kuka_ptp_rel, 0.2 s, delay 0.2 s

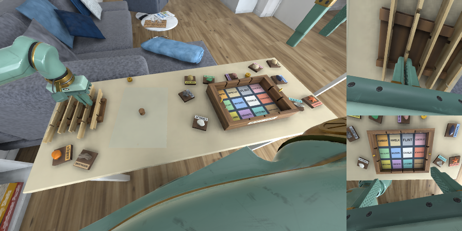R joints 40 129 -14 114 164 -110 46, 336 -461 1085, 0 0 -100, 0 -100 0, 110. L joints 107 31 -104 80 -113 93 5, 600 188 832, 1 0 -100, 26 97 0, 4. Torso joints 212. Base. Camera 185 -27 1228, 46 -20 -86, -40 -92 0

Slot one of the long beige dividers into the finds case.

L: PTP_REL {A1 1.74, A2 0.05, A3 0.12, A4 0.13, A5 0.56, A6 1.68, A7 -0.86}
L: GRIP(0.0)
